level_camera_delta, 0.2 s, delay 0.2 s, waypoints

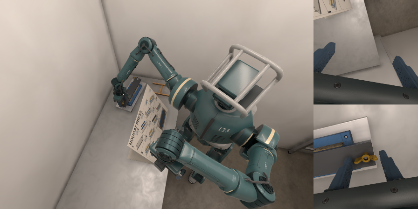R -246 988 674, 0 100 0, -34 0 -94, 51. L 35 618 149, 0 100 0, 74 0 -67, 110. Base. Camera 1073, 0 83 55, 100 0 0

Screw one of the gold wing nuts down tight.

R501500500500502500493 L500500500 B500501500
